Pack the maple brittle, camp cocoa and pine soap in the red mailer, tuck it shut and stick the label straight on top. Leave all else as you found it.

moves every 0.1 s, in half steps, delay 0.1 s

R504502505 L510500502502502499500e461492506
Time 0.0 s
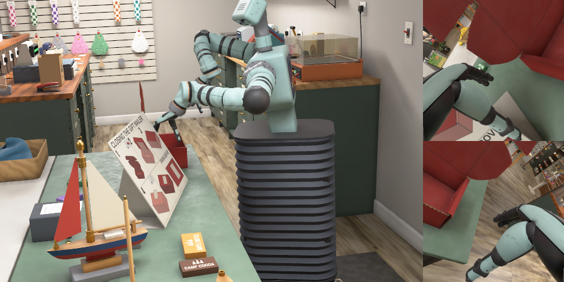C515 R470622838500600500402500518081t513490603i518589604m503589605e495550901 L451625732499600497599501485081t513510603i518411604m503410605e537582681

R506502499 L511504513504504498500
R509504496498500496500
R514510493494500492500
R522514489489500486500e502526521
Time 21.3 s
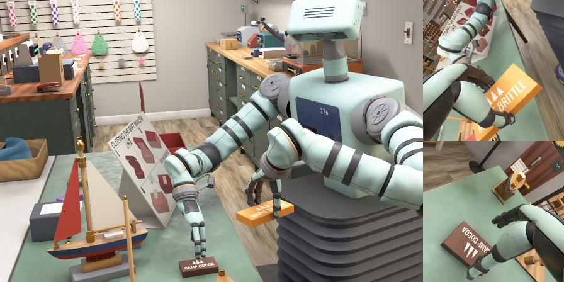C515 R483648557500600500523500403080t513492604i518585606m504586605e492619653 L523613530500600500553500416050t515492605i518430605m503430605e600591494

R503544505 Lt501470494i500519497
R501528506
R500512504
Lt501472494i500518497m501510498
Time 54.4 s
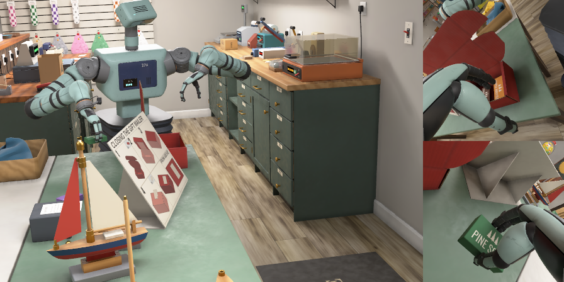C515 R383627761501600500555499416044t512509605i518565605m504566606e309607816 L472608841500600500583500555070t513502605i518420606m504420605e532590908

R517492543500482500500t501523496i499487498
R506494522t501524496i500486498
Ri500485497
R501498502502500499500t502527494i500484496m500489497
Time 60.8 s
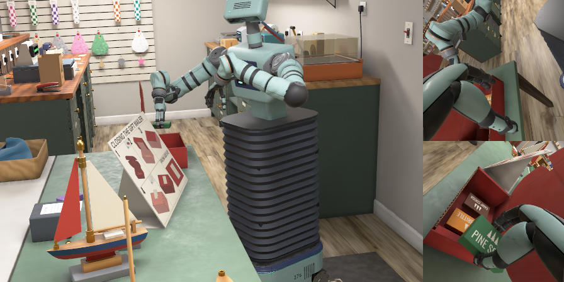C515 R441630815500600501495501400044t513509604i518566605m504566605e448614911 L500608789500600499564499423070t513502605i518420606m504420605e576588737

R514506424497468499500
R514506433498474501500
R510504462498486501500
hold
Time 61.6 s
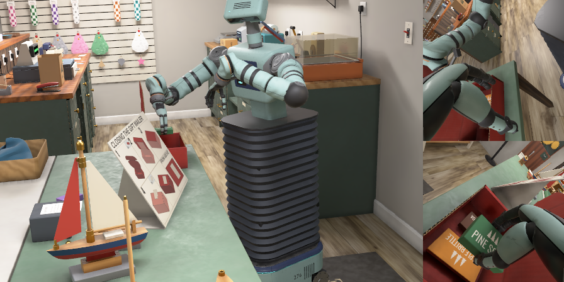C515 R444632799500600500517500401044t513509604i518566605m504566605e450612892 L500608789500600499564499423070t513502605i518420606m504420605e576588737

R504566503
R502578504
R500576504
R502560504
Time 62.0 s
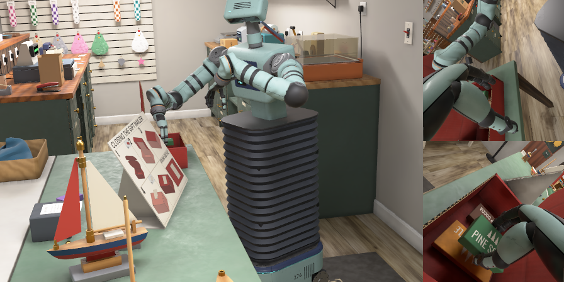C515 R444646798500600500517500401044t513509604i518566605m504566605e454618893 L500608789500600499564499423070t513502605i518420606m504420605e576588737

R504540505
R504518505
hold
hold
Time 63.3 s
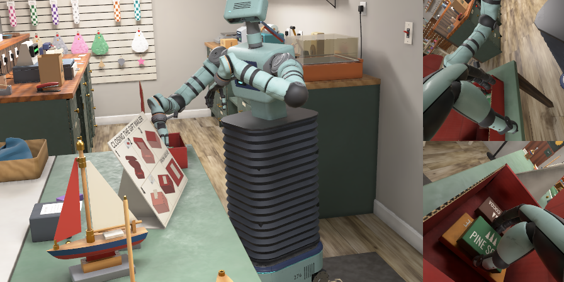C515 R444650799500600500516500401050t513506605i518568606m503568606e455620894 L500608789500600499564499423070t513502605i518420606m504420605e576588737

R515422531i500509500m500509500e480470492
R523440556t500497500
R530468581
R529498586
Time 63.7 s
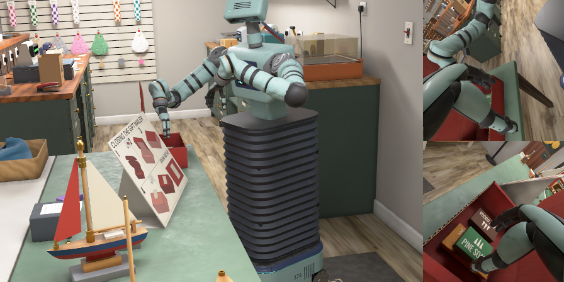C515 R447637805500600500516500401063t513501605i518577606m503576606e452617899 L500608789500600500564500423070t513502605i518420606m504420605e576588737

R521524570
R513542545
R507550519
R504540505
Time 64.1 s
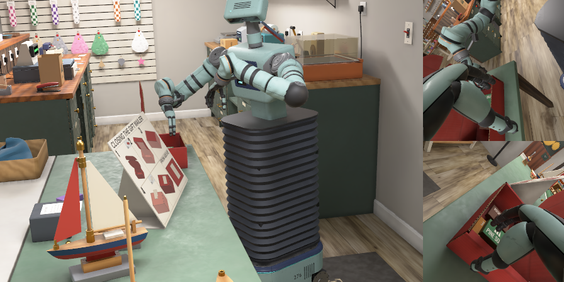C515 R451640819500600499516499401064t513501605i518577606m503577606e453621913 L500608789500600499564499423070t513502605i518420606m504420605e576588737

R503520501
hold
hold
hold
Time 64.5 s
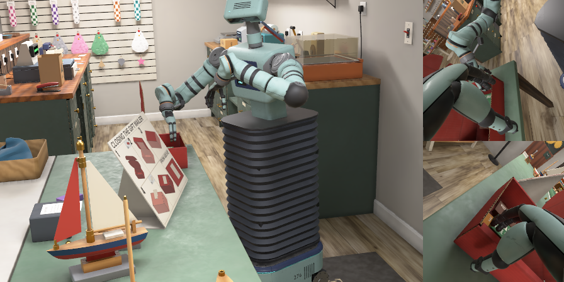C515 R451645819500600500517500401064t513501605i518577606m503577606e455623914 L500608789500600499564499423070t513502605i518420606m504420605e576588737

hold
hold
R504504503
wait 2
R502502504
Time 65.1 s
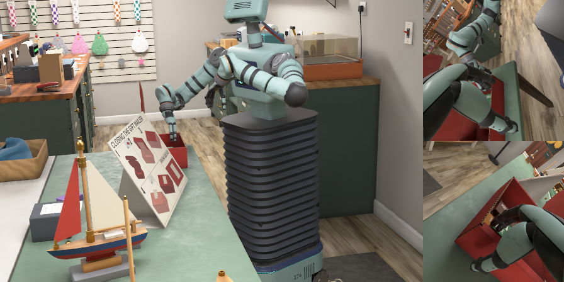C515 R451646819500600500517500401064t513501605i518577606m503577606e455624914 L500608789500600499564499423070t513502605i518420606m504420605e576588737

hold
Rt500501500m500499500
Rt500507500i500494500m500493500
Rt500512500i500489500m500488500
Rt500511500i500489500m500488500
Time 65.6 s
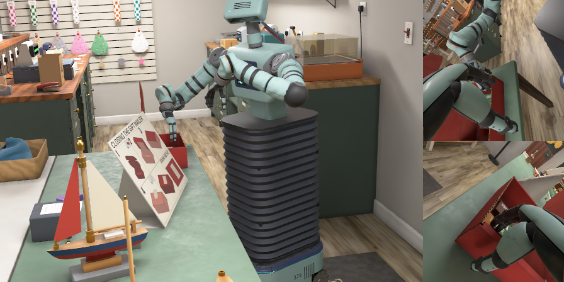C515 R451646819500600500517500401061t513503605i518576606m503576606e456624914 L500608789500600499564499423070t513502605i518420606m504420605e576588737

Rt500511500i500489500m500488500
Rt500510500i500488500m500487500
Rt500509500i500487500m500487500
Rt500510500i500487500
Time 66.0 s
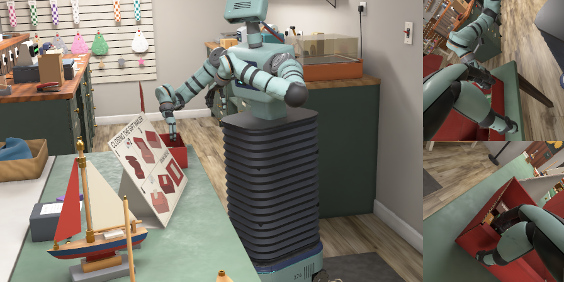C515 R451646819500600500517500401028t513518605i518559606m503558606e455624914 L500608789500600499564499423070t513502605i518420606m504420605e576588737

Rt500511499i500493499m500493499
Rt500502499m500497499
Rt501511497i499491497m500493498
Rt502521491i499483493m500490496
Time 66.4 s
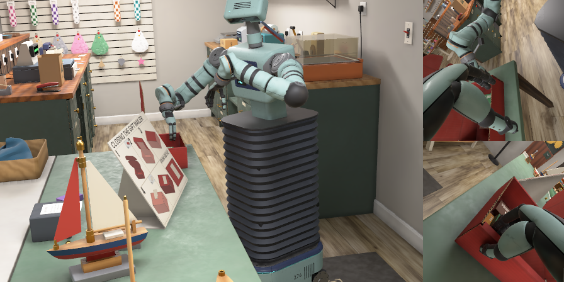C515 R451646819500600500517500401012t513526604i518550605m503550605e455624914 L500608789500600499564499423070t513502605i518420606m504420605e576588737

Rt504531484i498478489m501487494
R498500510500494500500t504529485i498481490m501489494
R494500514500488500500t503528487i497481491
R487502520500482500500t502525489i497482492m500489495e497496484
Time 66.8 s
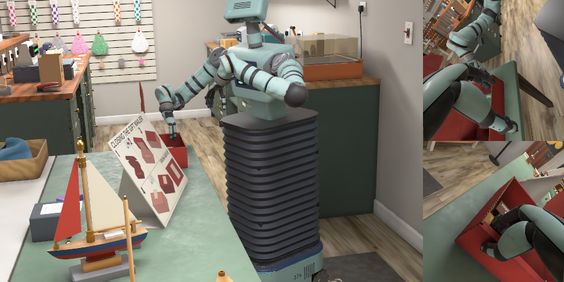C515 R451646820500600500520500402007t513528603i519548605m504548605e455623915 L500608789500600499564499423070t513502605i518420606m504420605e576588737

R481504525500478500500t502522491i498484493m500491496
R477504527500476500500t501519493i498486495m500492497
R473504527501474502500t500515495i497489496m499494498
R472502525501474502500t499512496i497491496m499495498
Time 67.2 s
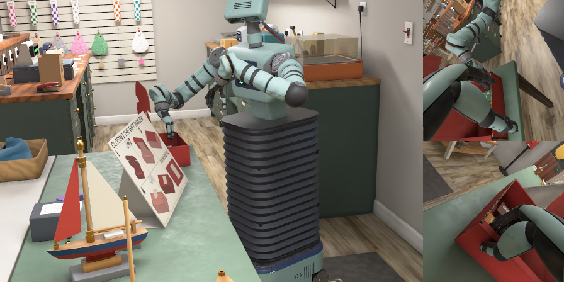C515 R446646825500600500536500407008t514527604i520548605m504547605e454621917 L500608789500600499564499423070t513502605i518420606m504420605e576588737

R471500523500476500500t499510497i498492497m500496498
R476500519500478500500t499508498i498494498m500497499
R480500514500482500500
R489500510t499510497i499493497
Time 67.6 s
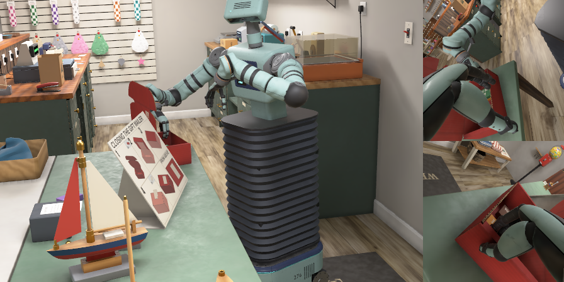C515 R440646828500600500552500414009t514526604i518548605m503547605e452618917 L500608789500600499564499423070t513502605i518420606m504420605e576588737

Rt499509497
hold
Rt499510497i500492497
R501500502500498500500t500514495i499490496m501496497
R501500502501492502500i499489496m501495497
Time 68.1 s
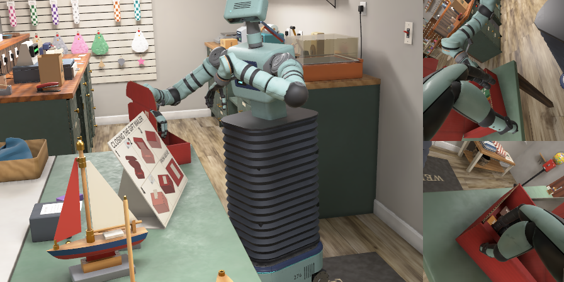C515 R439646829500600500554500416009t514527604i518548605m503547605e451618917 L500608789500600499564499423070t513502605i518420606m504420605e576588737

R502500504501486502500t499516495i499488496m500495498
R502500504500482500500t500518494i500486495m500494498
R502500504500482500500
R502500504500488500500t498515495i500487495m500495498
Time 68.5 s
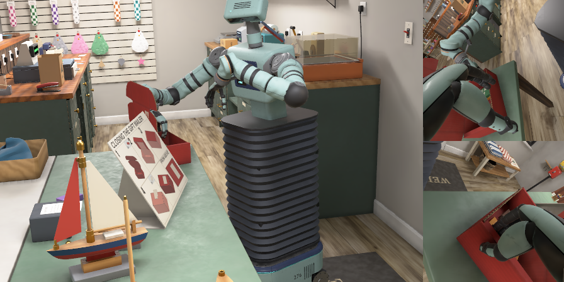C515 R439646829500600500562500421008t514527604i517549606m503547605e451617915 L500608789500600499564499423070t513502605i518420606m504420605e576588737

Rt497512496i499489496m500497499
R502500504t496510497i498491497m500498499
Rt495508497i498492497m500499499
Rt495505498i499493498 L501500502t500499500m500501500
Ri500494498m501500500 L479516494500504500500t500494500i500506500m500507500
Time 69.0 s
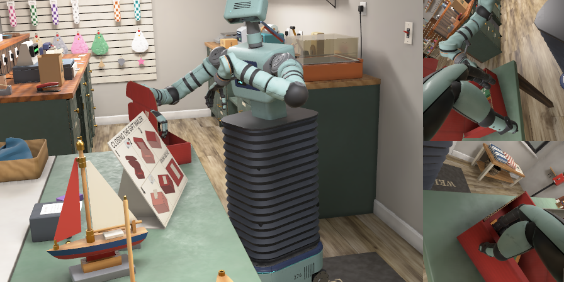C515 R439646829500600500566500425009t514526604i517549606m503546605e450616914 L500608789500600499564499423070t513502605i518420606m504420605e576588737

Rt496507498i500493498m501499500 L453536485500510500500t500489500i500511500m500512500
Rt497511497i500491497 L433550481500514500500t500489500i500510500
Rt497512496m500498499 L423556479498516501500t500494500i500502500m500502500
Rt496510497 L422556478499516503500t500501500i500499500m500501500
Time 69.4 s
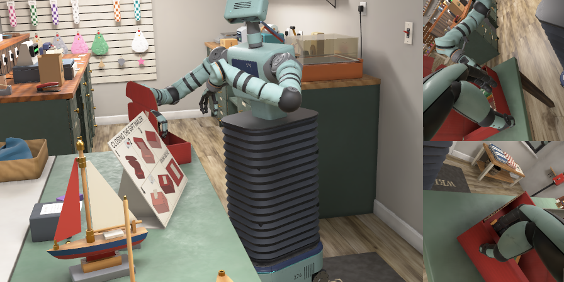C515 R439646829500600500566500424009t514526604i517548606m504546605e450616914 L489616785501600500558499418049t513492605i518430606m504430605e565596740

L426556476499516503500t500499500i500502500m500501500
L430556479499516503500t501488499i500509499m500506499
L435558481499514503500t500501500i500499500m500501500
L448564485498510501500t500501500i500499500
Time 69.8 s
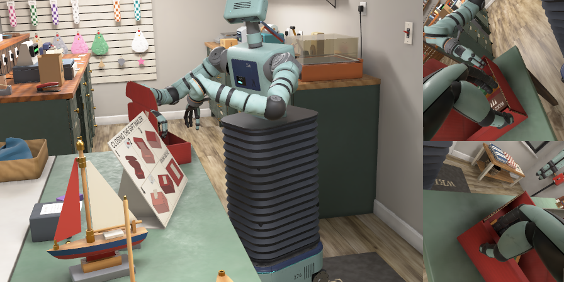C515 R439646829500600500566500424009t514526604i518548606m504546605e450616914 L474627780501600501548500412044t513489605i518432606m504432605e555601745

Rt496509497i500492497m500499500 L464568491496506502500i500498500m500499500e439536548
L478566495
Rt496508497 L490560498
L498540501
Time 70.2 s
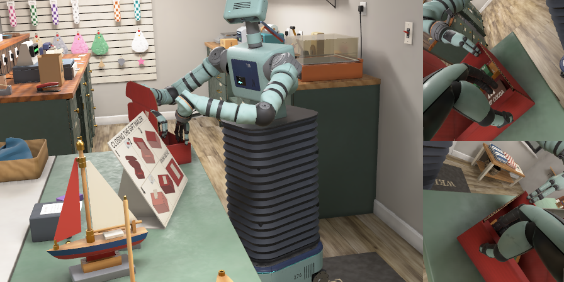C515 R439646829500600500566500424009t513526604i518549606m504546605e450616914 L464643777501600500543500410045t513490605i518432605m504432605e547610752

hold
Rt496512496i499491496
Rt496514496i499490496m500498499
hold
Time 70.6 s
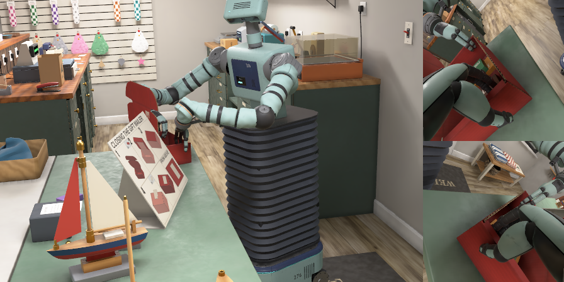C515 R439646829500600500565500424009t513526604i517548605m504546605e450616914 L464646777500600499543499410045t513490605i518432605m504432605e547611753

Rt497515495i500489496
Rt497513496 L504500500
Rt496512496i500490496 L504502498
Rt496511496 L503502496
Rt496510497i499491497m500499500
hold
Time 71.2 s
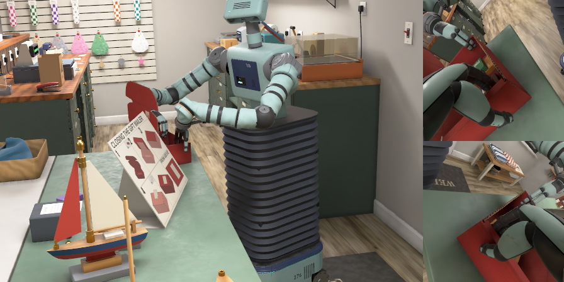C515 R439646829500600500565500424009t513526604i519548605m504546605e450616915 L464646777500600499543499410045t513490605i518432605m504432605e547611753

hold
Rt496509497 Lt500496500i500503500m500503500
Ri499492497 Lt500491500i500509500m500509500
Rt496508497m500500499 Lt500488500i500512500m500512500
Rt497508498 Lt500488500i500512500m500512500
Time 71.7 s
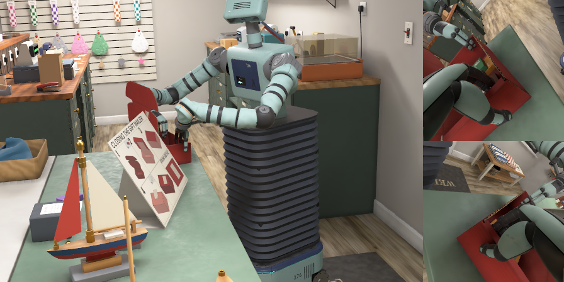C515 R439646829500600500565500424009t513526604i518548606m504546606e450616914 L464646776500600499543499410035t513485605i518437605m504438605e547611753

Lt500489500i500511500m500510500
Rt497512496i500490496m500498499 Lt500495499i500504499m500502500
Rt497514496i500489496 Lt501486495i500510497m500504498
Rm500498500 Lt503476489i499517493m500508496
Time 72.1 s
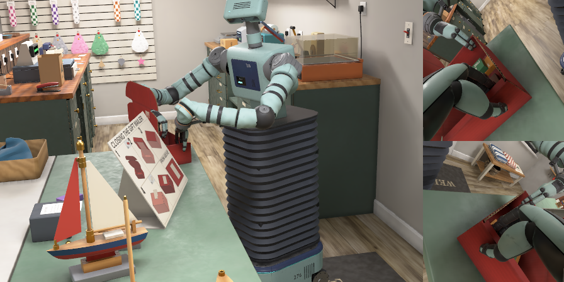C515 R439646829500600500565500424009t513526604i518549606m503546605e450616914 L464646777500600499543499410012t513471604i518447605m504446605e547611753

Rt497513496i499489496 Lt503474486i499520491m500510495
Rt497512496 Lt503476487i499520491
Rt496510497i499490497 L505498502t503474486i499522489m501512495
R504500503498502501500t496508497i499491497m500499500 L512498505500496500500i498522490
R504500503500506500500t497507498i499492497 L518498509500490500500t503475487m501511496
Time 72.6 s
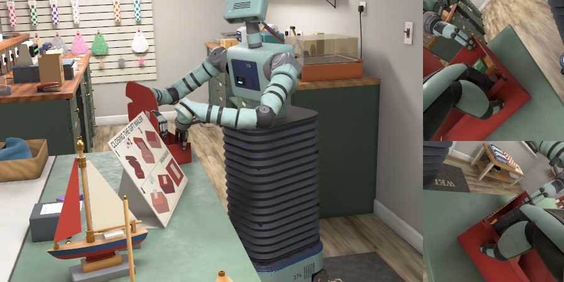C515 R439646829500600500565500424009t513526604i518549606m503546606e450616915 L464647777500600500544499410007t513468602i517449605m504448604e548611752

R502500504500508500500t498506498i500494497m500501500 L523498511500486500500t503476487i500520491m500510496
R501500502500508500500t498505499i500495498 L526502512500486500500t503477489i499518492m500509496
R501500502501508502500m500499499 L524502513500488500500t503480491i500517493m500508497
R504500503501506502500t500508498i500493498m500497499 L521502512500490500500t503482492i501516494
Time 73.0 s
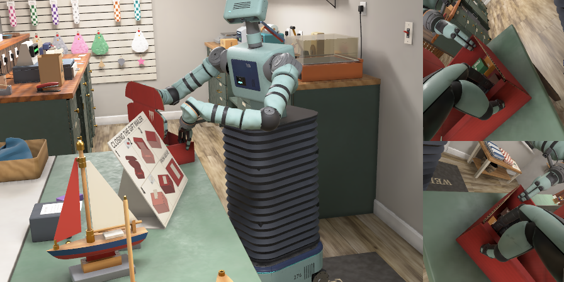C515 R439646829501600500561500421010t512526604i518548605m503548606e450617916 L468647779500600500551500414007t512468603i516449605m504448605e553613751

Rt501510497i499492497 Lt502483492i498515494m500507497
Lt501484493i498514494
Rt501508498i499493498 Lt501485494i499513495m500506497
R501500502t501507498i500494498
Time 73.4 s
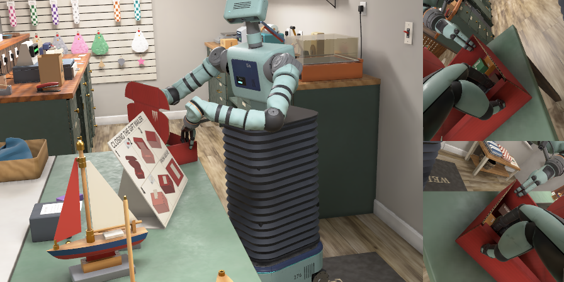C515 R439646829500600501559501420009t511527604i517548605m503548606e451617916 L470647780500600500555500416008t513469603i517449605m504449605e556614751

Rt501505499i500495499m500498499 Lt501488496i500510497m500504499
Rt500501500i500498500m500499500 Lt500496499i499503499m500501500
Rt500499500i499500500m500501500 Lt500501500i499499500m500499500
Rt500499500i500501499m500502500 Li499499500m500499500
Rt500498500i500502499m500502500 Lt500502500i500498500m500498500
Rt500498500i500503500m500503500 Lt500502500i500498500m500498500
Rt500494500i500508500m500508500 Lt500508501i500494500m500494500
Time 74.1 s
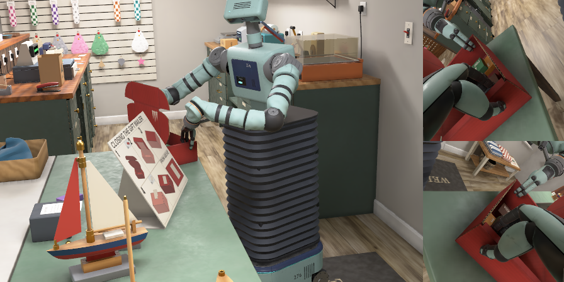C515 R439646829500600501559501420013t511525605i517550605m503550606e451617916 L470647780500600500555500416012t513471603i517447605m504446605e555614751

Rt501490500i500512500m500513499 Lt500514501i500488500m500489500
Rt501485500i500516500m500514499 Lt500518501i501484500m500484500
Rt501483500i500517500m500516500 Lt500520501i501482500m500482500
Rt501485500i500515500m500516500 Lt500515500
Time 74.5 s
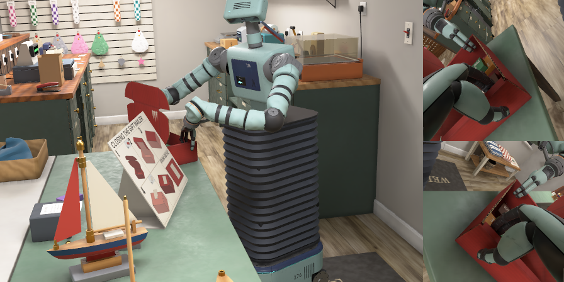C515 R439646829500600501559501420034t512515605i517562606m503562606e451617916 L470647780500600500555500416035t513483604i517435605m504436605e556614751

Rt501492500
hold
hold
R504492503 L504490503
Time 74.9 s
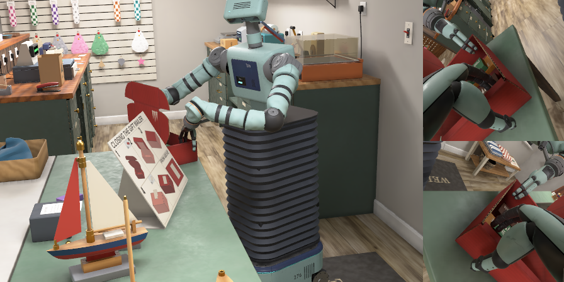C515 R439646829500600501559501420063t513502605i517577606m503577606e451617916 L470647780500600500555500416062t513498604i518423605m504423605e555614751

R502456504499502498500 L503454501500498500500
R498426505498506496500 L503428496503494501500
R489436510496516491500 L505436487511484499500
R477460513495526485500e494490483 L505458473516476497500
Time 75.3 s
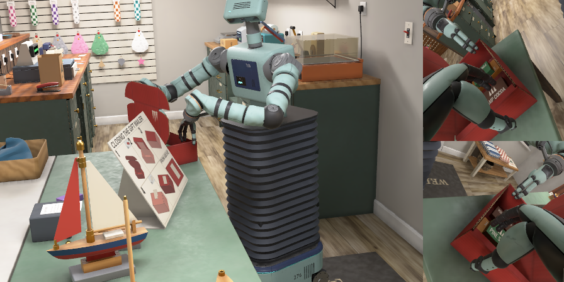C515 R439637830501600500558499419063t513501605i517577606m503577606e448612917 L470638780500600501556500417063t513498604i518423605m504423605e555609748

R474478515495530480500 L503474470519472498500
R475484517497530479500 L504482471521472497500
R476486519495530480500 L506486471521472497500
R476484519495530480500 L507488470519472498500
